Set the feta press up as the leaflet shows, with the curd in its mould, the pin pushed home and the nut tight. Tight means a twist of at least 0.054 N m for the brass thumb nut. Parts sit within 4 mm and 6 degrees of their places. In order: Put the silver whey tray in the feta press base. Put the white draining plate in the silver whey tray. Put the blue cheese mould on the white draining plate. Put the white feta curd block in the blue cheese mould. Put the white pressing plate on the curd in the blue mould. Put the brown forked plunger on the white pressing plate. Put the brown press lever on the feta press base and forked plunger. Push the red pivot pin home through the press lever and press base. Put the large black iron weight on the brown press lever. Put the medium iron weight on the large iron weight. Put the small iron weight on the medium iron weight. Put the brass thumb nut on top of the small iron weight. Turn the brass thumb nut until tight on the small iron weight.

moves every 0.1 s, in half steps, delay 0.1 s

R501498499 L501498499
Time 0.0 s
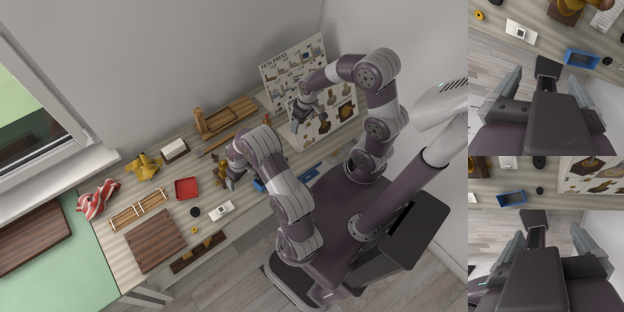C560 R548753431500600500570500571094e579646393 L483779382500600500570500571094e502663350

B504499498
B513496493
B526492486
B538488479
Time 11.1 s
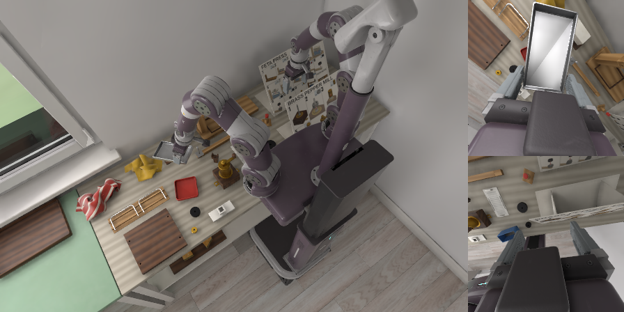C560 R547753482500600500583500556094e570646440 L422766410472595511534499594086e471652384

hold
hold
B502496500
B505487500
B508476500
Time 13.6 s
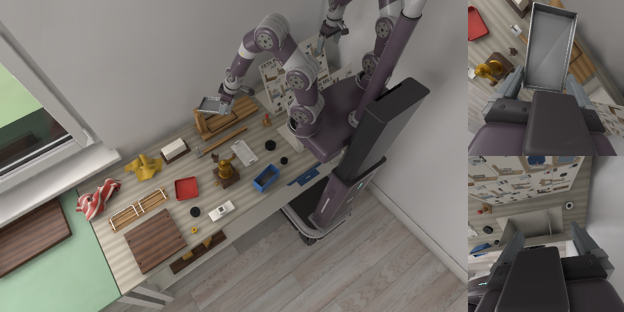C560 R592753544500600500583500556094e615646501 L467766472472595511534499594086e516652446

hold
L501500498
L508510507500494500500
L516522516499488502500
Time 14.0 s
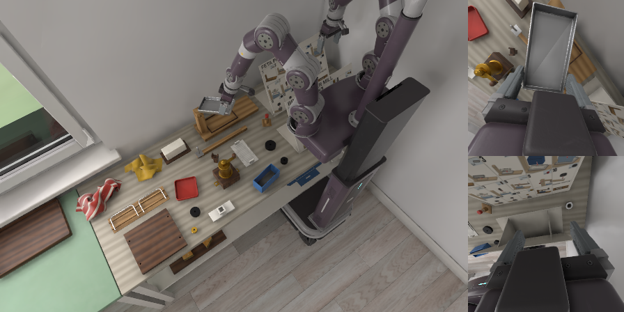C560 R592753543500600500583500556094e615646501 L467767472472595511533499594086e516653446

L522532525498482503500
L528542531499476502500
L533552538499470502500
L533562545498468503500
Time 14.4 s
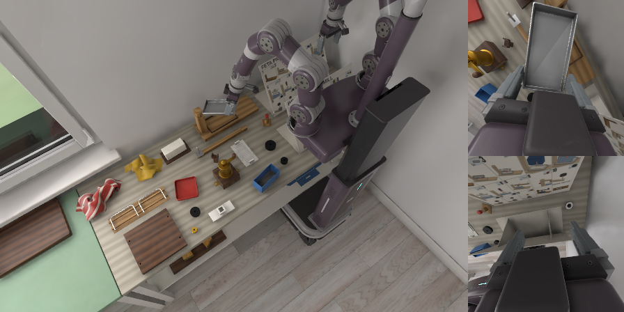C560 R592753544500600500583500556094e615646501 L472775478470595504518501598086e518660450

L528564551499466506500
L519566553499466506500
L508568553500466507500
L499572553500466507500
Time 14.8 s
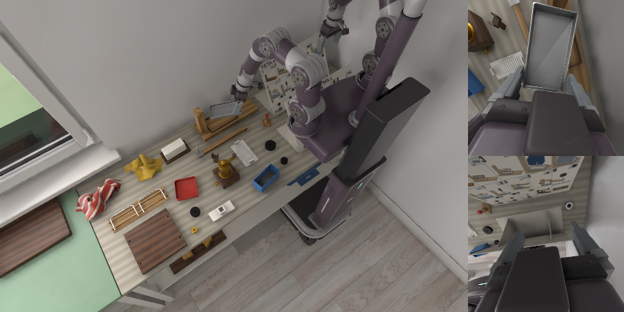C560 R592753544500600500583500556094e615646501 L477790489466594493492505600086e520676462

L486572550501466510500
L474570547501466510500
L464566541501468510500
L456562534502470513500
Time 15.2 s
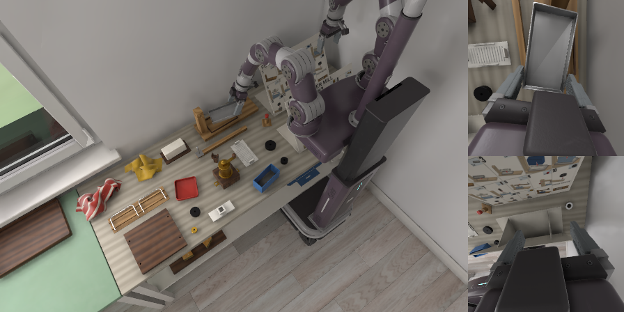C560 R592753544500600500583500556094e615646501 L471808501464591481463505593086e515700477

L459556527502474513500
L466548522501478510500
L477538514502484508500
L488528509501488505500
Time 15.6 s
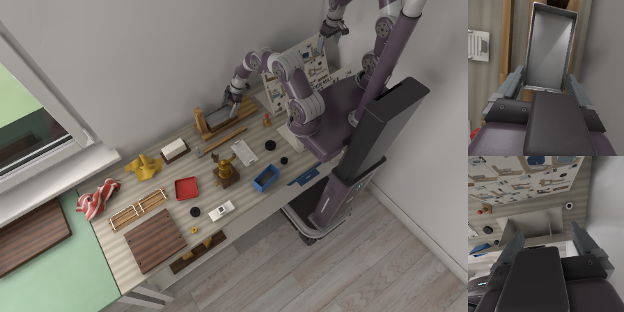C560 R592753544500600500583500556094e615646501 L464818506461589475448502586086e512713482

L496514502501494503500
hold
L501498498
hold
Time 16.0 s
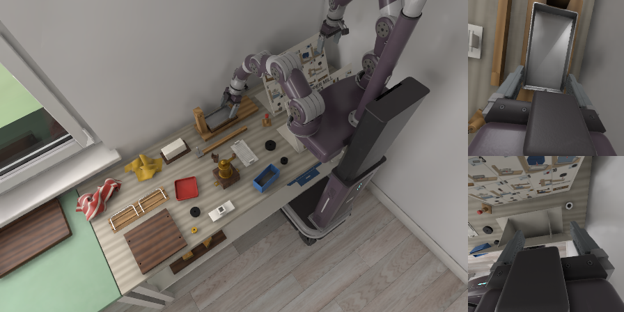C560 R592753544500600500583500556094e615646501 L463822507461588474445500584086e511719483

hold
hold
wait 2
L501504498490498501500
L502512497481498500500
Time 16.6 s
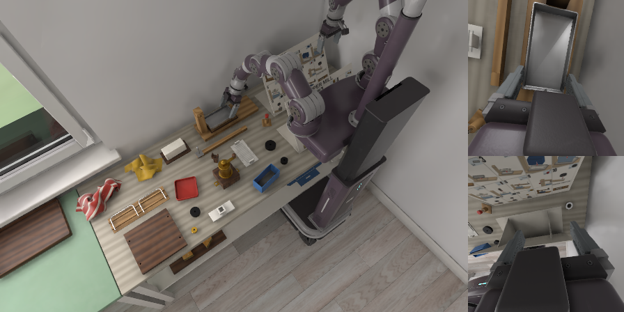C560 R592753544500600500583500556094e615646501 L463822507461588473445501583086e511719483

L503514499484500500500
L502510501491500499500e498518515
L501504505e496506514
L503500507501500503500e498500511
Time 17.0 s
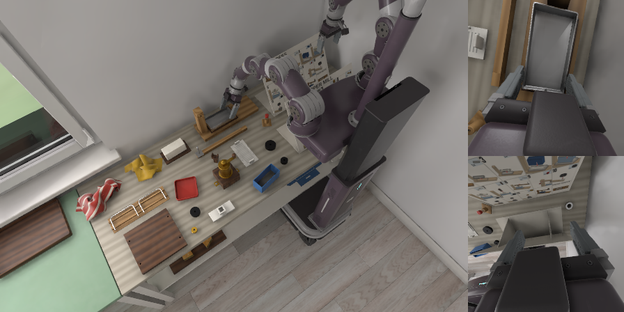C560 R592753544500600500583500556094e615646501 L463825507462585464444510582086e511725487

L502502504505500503500e499498502
L500506500511502502500
L499506497513502501500
L500506496513500501500
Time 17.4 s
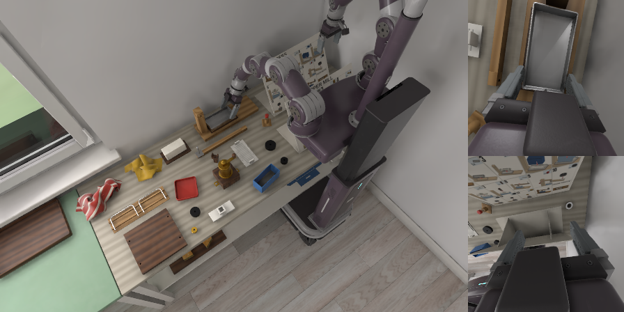C560 R592753543500600500583500556094e615646501 L463826507460587471445503583086e511723487

L500504496
hold
hold
L501500498500500500500
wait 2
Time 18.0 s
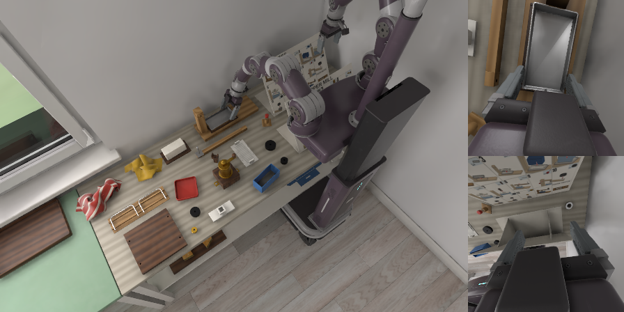C560 R592753544500600500583500556094e615646501 L463826507460588474444499583086e511722486

L499500497500500500514
hold
L501500498
hold
L501488498
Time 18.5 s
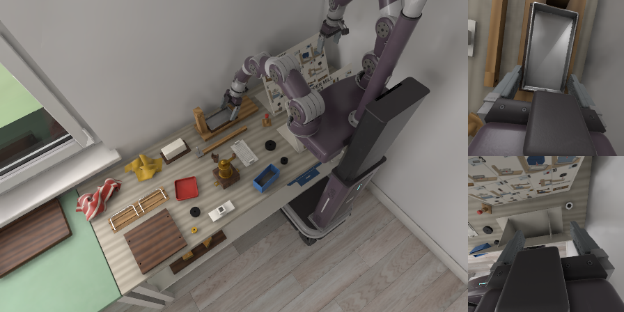C560 R592753544500600500583500556094e615646501 L463827507460588474444500583094e510722486

L501468498
L504460493500504496500
L510464483500512488500
L515472471502520480500
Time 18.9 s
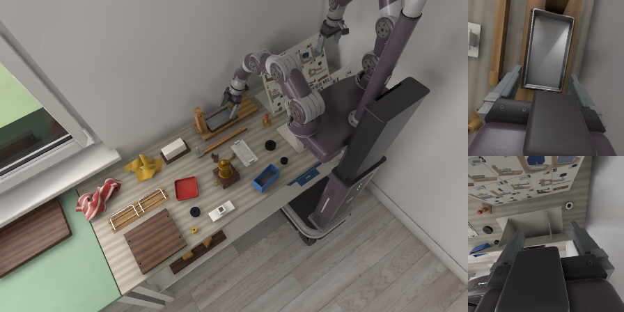C560 R592753544500600500583500556094e615646501 L464821507460588475446500584094e511717485

L520480463507524476500
L523486458511526474500
L522490455511528474500
L522492455512528477495
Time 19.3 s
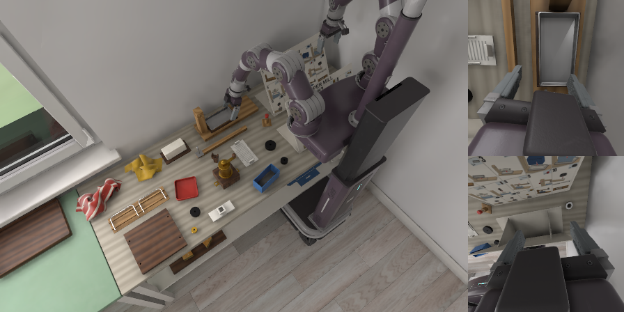C560 R592753543500600500583500556094e615646501 L468817499473595487464503593094e506702476

L524494456513528478500
L524494452512530479492
L524494447512534484500
L524498440509536489492
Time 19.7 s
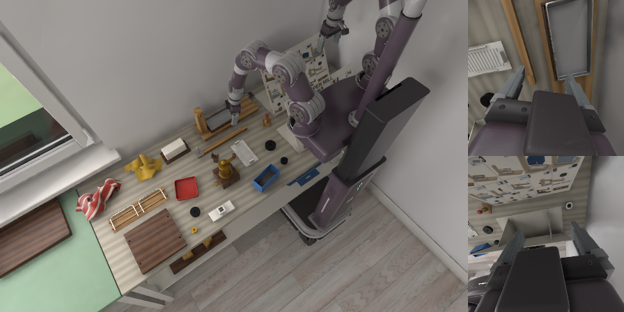C560 R592753544500600500583500556094e615646501 L472816490485599499483499599082e502695471

L524502433504536493500
L525508431498538496491
L524512433496538500500
L525514434495538501492
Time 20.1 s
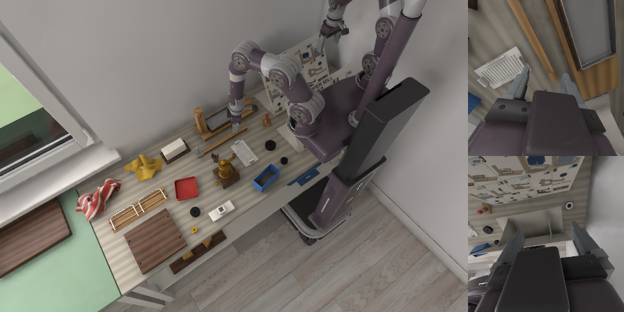C560 R592753544500600500583500556094e615646501 L478817475492600506515496599065e496692461

L524514435495538501500
L524512435493538500492
L524512435493538500500
L524510435494538499497
